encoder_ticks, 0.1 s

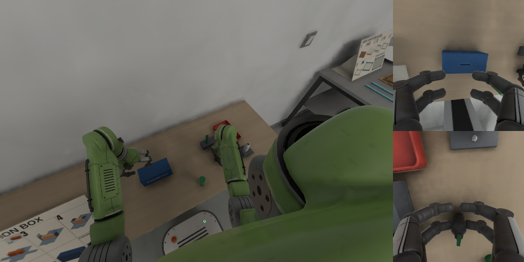R joints 22 -32 49 76 142 115 -59, 362 -313 10, 0 0 -100, -100 3 0, 8, tips 18 -15 128, 18 10 127, -18 18 130, -18 -18 129. L joints -12 -32 80 64 135 142 -129, 430 79 177, 0 -17 -99, 0 -99 17, 43, tips 18 30 131, 18 -29 130, -18 -30 130, -18 30 130. Torso joints 785. Base. Camera 96 -33 820, 50 -25 -83, -45 -89 0
2301,1689,2605,2918,3662,3355,1380,8,18,-15,128,18,10,127,-18,18,130,-18,-18,129,1907,1683,2960,2779,3583,3658,582,43,18,30,131,18,-29,130,-18,-30,130,-18,30,130,785,0,0,2048

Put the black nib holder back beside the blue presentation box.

2284,1670,2637,2935,3636,3402,1371,8,18,-14,128,18,10,127,-18,11,127,-18,-11,127,1907,1682,2960,2780,3583,3658,582,44,18,30,131,18,-30,130,-18,-30,130,-18,30,130,785,0,0,2048
